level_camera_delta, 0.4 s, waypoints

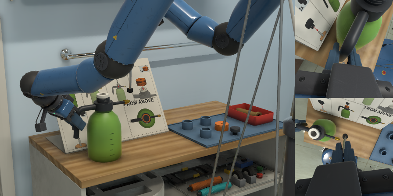R -57 253 1535, -21 97 13, 52 0 85, 7. L -221 465 1414, 45 71 54, 75 3 -66, 21. Base. Camera 594, 0 26 97, 100 1 0

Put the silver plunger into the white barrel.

R417476421498476496493 L500500500500500500479 B500500500
